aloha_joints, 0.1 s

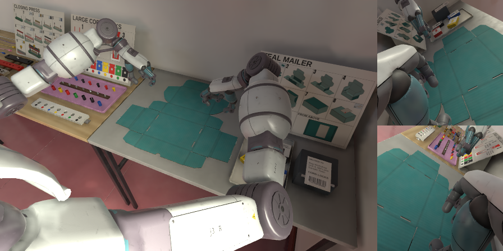R joints 59 33 -30 76 85 -87 -69, 749 -218 915, 0 10 -99, 2 99 10, 35, tips 23 20 140, 23 96 142, 8 54 93. L joints 62 30 -37 80 85 -82 -58, 747 128 934, -1 -11 -99, -6 99 -11, 35, tips 23 -20 140, 23 -96 142, 8 -54 93. Torso joints 523. Base. Camera 110 -414 1548, 59 30 -74, 43 -90 -3
[1.078, 0.529, -0.642, 1.399, 1.476, -1.433, -1.016, 0.29, 0.023, -0.020, 0.140, 0.023, -0.096, 0.142, 0.008, -0.054, 0.093, 1.033, 0.573, -0.531, 1.319, 1.487, -1.524, -1.196, 0.29, 0.023, 0.020, 0.140, 0.023, 0.096, 0.142, 0.008, 0.054, 0.093, 0.523, 0.000, 0.000, 0.000]

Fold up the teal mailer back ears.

[1.076, 0.465, -0.671, 1.272, 1.459, -1.410, -1.147, 0.30, 0.023, -0.020, 0.140, 0.023, -0.096, 0.142, 0.008, -0.054, 0.093, 1.026, 0.544, -0.547, 1.242, 1.470, -1.506, -1.279, 0.30, 0.023, 0.020, 0.140, 0.023, 0.096, 0.142, 0.009, 0.054, 0.094, 0.523, 0.000, 0.000, 0.000]
